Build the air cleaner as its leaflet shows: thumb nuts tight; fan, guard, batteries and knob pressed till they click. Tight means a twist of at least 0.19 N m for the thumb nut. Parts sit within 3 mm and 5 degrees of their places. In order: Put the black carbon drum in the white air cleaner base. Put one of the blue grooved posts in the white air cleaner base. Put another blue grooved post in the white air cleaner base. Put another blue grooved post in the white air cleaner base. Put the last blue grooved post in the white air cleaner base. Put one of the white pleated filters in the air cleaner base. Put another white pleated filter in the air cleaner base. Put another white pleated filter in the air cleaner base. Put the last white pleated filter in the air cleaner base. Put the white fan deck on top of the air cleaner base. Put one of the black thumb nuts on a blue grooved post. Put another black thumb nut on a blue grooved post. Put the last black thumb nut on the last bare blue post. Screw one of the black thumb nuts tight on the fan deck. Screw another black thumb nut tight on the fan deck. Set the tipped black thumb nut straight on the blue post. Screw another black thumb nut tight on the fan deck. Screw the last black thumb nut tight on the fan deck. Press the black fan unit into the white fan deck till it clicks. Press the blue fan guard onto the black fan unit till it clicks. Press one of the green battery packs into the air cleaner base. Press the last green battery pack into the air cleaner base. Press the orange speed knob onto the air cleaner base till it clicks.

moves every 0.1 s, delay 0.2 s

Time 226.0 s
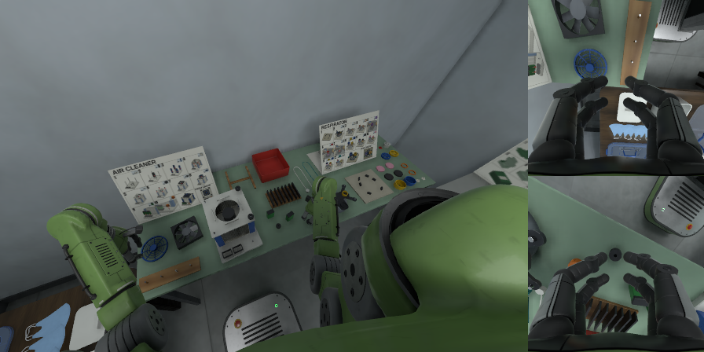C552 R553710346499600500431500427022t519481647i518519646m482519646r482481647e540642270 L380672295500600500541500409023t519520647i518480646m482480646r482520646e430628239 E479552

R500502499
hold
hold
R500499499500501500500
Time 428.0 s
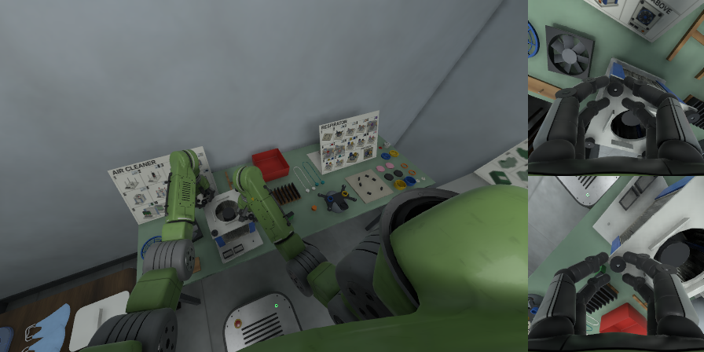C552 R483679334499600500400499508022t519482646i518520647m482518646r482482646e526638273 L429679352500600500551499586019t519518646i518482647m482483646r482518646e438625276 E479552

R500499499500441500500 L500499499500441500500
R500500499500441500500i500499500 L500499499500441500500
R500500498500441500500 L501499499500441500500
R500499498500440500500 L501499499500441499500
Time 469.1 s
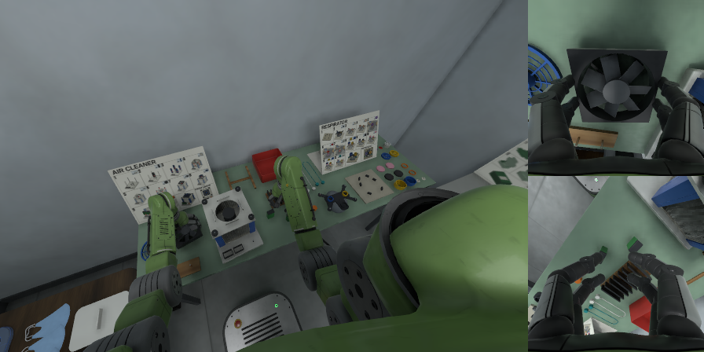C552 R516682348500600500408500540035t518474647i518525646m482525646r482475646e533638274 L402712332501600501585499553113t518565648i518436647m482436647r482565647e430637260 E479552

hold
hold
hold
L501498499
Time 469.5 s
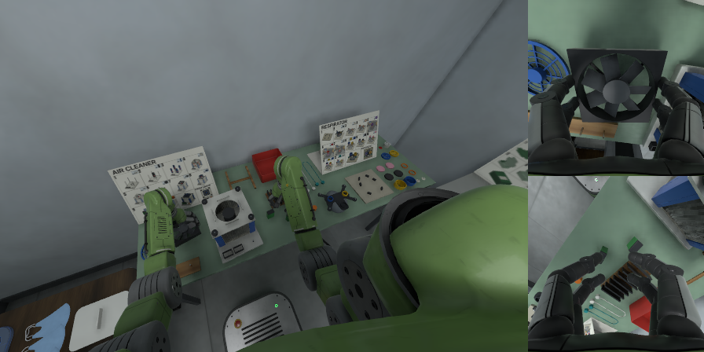C552 R516682348500600500408500540035t518474647i518525646m482525646r482475646e533638274 L401708332501600500585499553113t518565648i518436647m482436647r482565647e429637260 E479552

L501496499
L500483499
L500468499
L500453499
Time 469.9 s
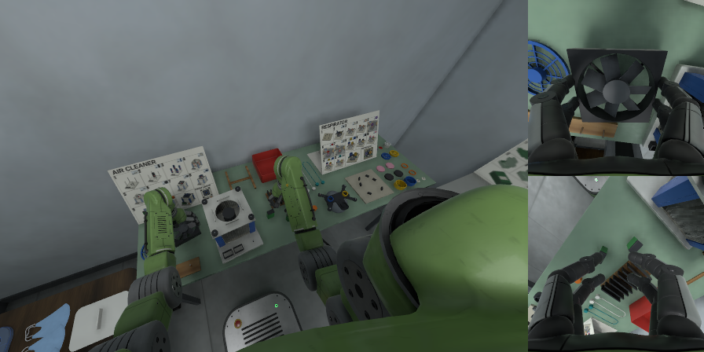C552 R516682348500600500408500540035t518474647i518525646m482525646r482475646e533638274 L402707332501600500585499553113t518565648i518436647m482436647r482565647e430637260 E479552

L501446499
L503442500
L508443501499500500500
L521449504499501500500
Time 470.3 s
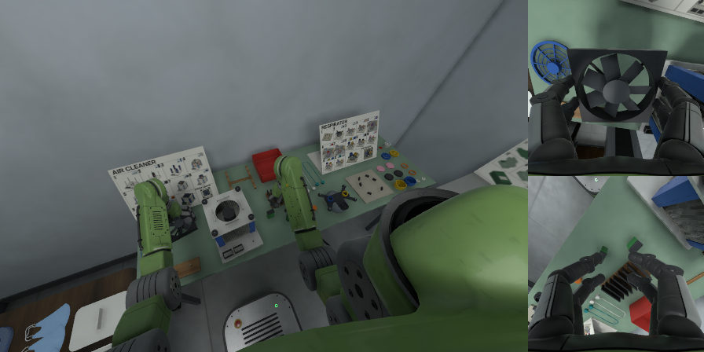C552 R516682348500600500408500540035t518474647i518525646m482525646r482475646e533638274 L402688332500600501585499553113t518565648i518436647m482436647r482565647e430633260 E479552

L535458507499502500500
L547473509499503500500
L554484510500504499500
L558491510500504499500
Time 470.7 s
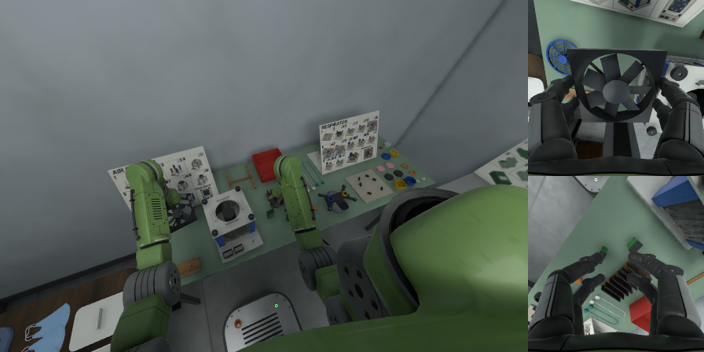C552 R516682348500600500408500540035t518474647i518525646m482525646r482475646e533638274 L412669334500600501586500551113t518565648i518436647m482436647r482565647e434627263 E479552

L558492510500504500500
L557493510500504500500
L555494510501504499500
L550503509501503499500
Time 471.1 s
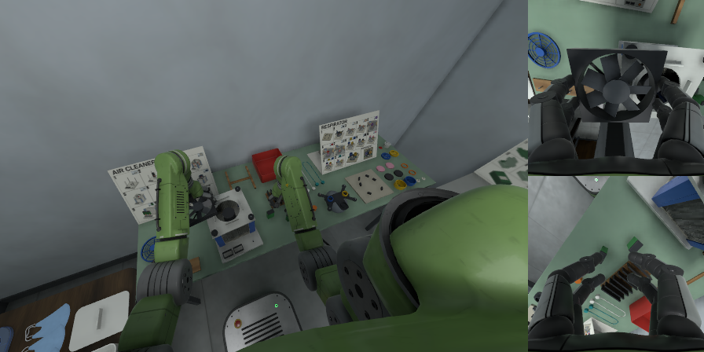C552 R516682348500600500408500540035t518474647i518525646m482525646r482475646e533638274 L435666339499600501589500546113t518565648i518436647m482436647r482565647e442625265 E479552

L542512507500503499500
L525518504
L510518501
L501513499
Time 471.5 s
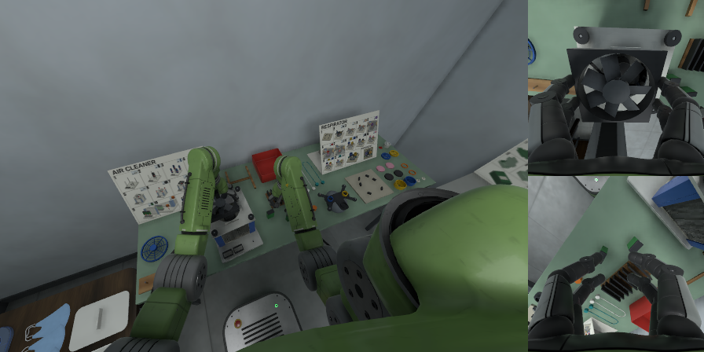C552 R515682348500600500408500540035t518474647i518525646m482525646r482475646e533638274 L455669343500600500591500542113t518565648i518436647m482436647r482565647e448626268 E479552

L499506498
L499502498
L500500498501500500500
hold
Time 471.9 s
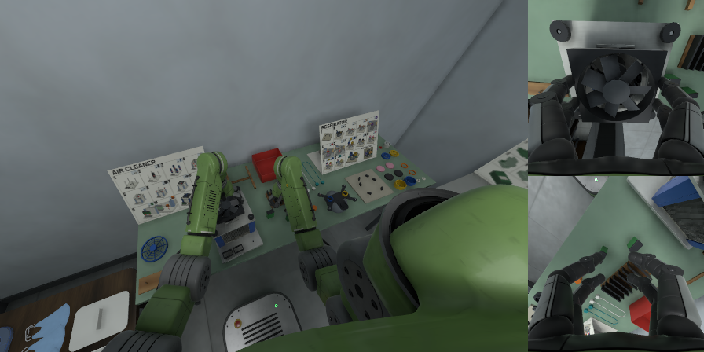C552 R516682348500600500408500540035t518474647i518525646m482525646r482475646e533638274 L456673343500600501591499542113t518565648i518436647m482436647r482565647e449628267 E479552

hold
L499499499
hold
hold
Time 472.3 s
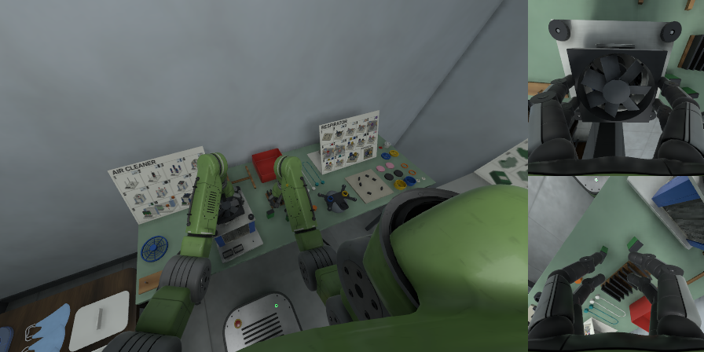C552 R516682348500600500408500540035t518474647i518525646m482525646r482475646e533638274 L455673343500600501591499542113t518565648i518436647m482436647r482565647e449629267 E479552

hold
L499500499
L499502499
L499501499500499500500
L499500499
Lt500463501r500439495
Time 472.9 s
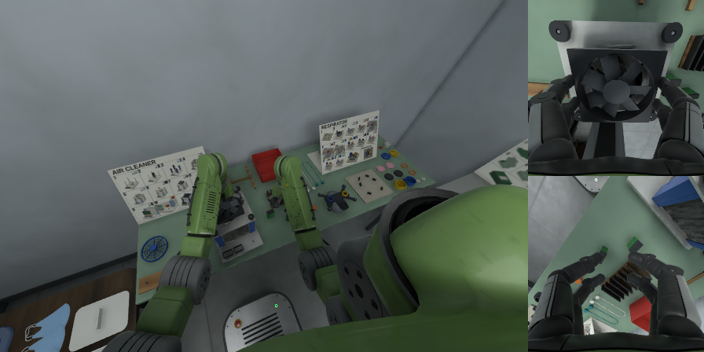C552 R516682348500600500408500540035t518474647i518525646m482525646r482475646e533638274 L455674343500600501591499542113t518565648i518436647m482436647r482565647e448629267 E479552

hold
hold
L500501498
L500504498
L500504498
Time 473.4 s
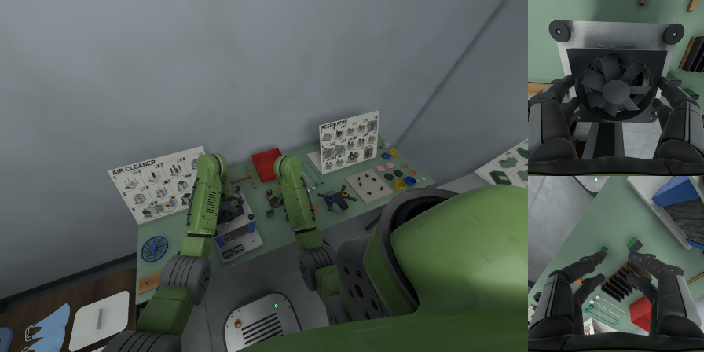C552 R516682348500600500408500540035t518474647i518525646m482525646r482475646e533638274 L455674343500600501590499543113t518565648i518436647m482436647r482565647e448629267 E479552

L499503499
L499502499
L499502499
hold
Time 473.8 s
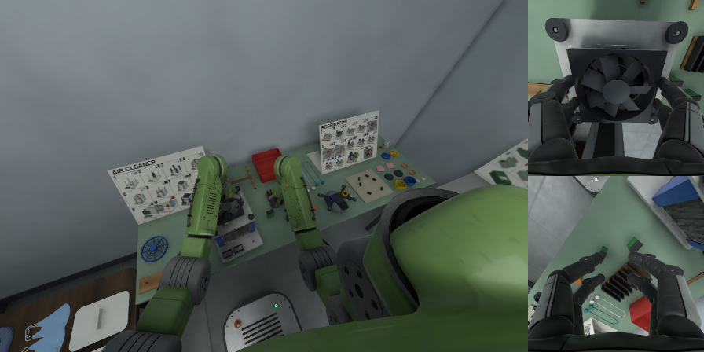C552 R516682348500600500408500540035t518474647i518525646m482525646r482475646e533638274 L455676343500600501590499543113t518565648i518436647m482436647r482565647e448630267 E479552

hold
hold
L500500499
hold
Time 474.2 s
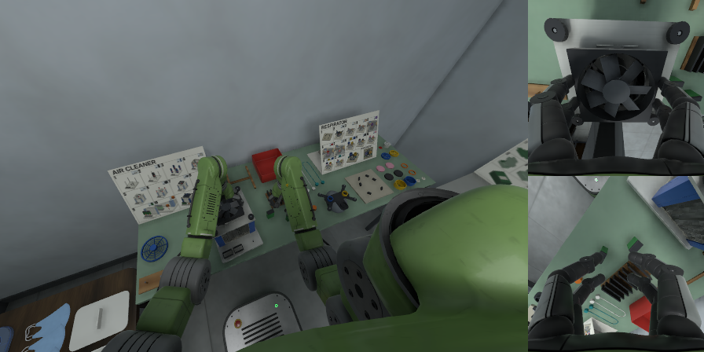C552 R516682348500600500408500540035t518474647i518525646m482525646r482475646e533638275 L455677343500600502590499543113t518565648i518436647m482436647r482565647e448630267 E479552

L500502499
L500505499
L499507499
L499508499
L500505500
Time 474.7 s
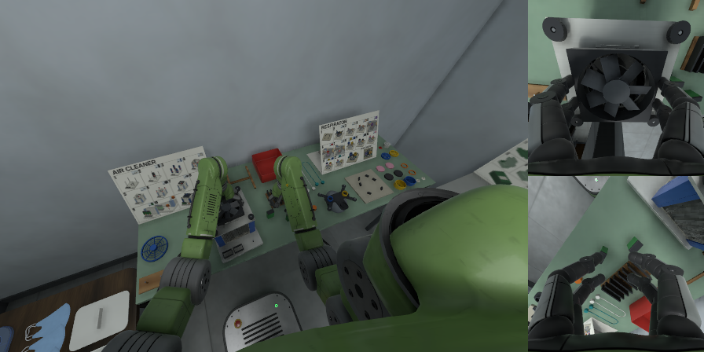C552 R516682348500600500408500540035t518474647i518525646m482525646r482475646e533638275 L455679343500600502590499543113t518565648i518436647m482436647r482565647e448631267 E479552

L500505498
L499505499
L499505499
hold
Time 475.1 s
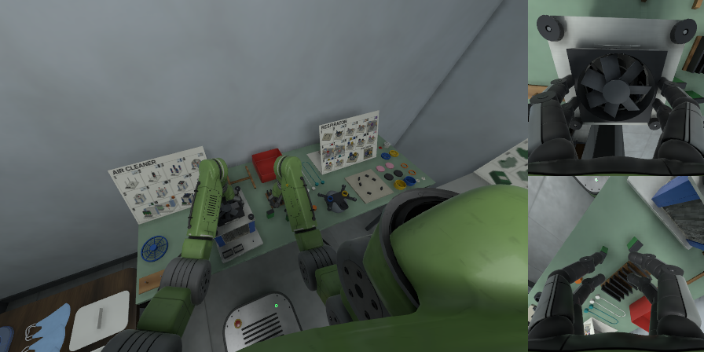C552 R515682348500600501408500540035t518474647i518525646m482525646r482475646e533638275 L455679344500600502590499543113t518565648i518436647m482436647r482565647e448631267 E479552

hold
L499503499
L499501499
L499499499
L499498499
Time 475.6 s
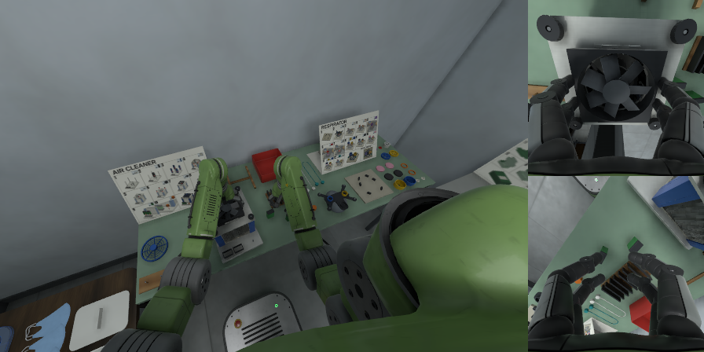C552 R515682348500600500408500540035t518474647i518525646m482525646r482475646e533638275 L455679343500600501590499543113t518565648i518436647m482436647r482565647e448631267 E479552

L499497499
hold
hold
hold
hold
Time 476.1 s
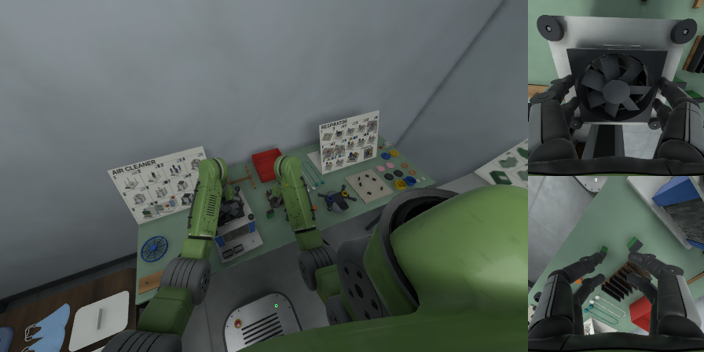C552 R516682348500600500408500540035t518474647i518525646m482525646r482475646e533638274 L455679343500600501590499543113t518566648i518436647m482436647r482566647e448631266 E479552

Lt500482503i500530503m500531503r500468503
Lt500500499i500500501m500500501r500500501
Lt500501500i500499500m500499500r500501500
Lt500501500i500499500m500499500r500501500
Lt500501501i500499500m500499500r500501500
Lt500502500i500498500m500498500r500502500
Lt500507500i500494500m500493500r500506500
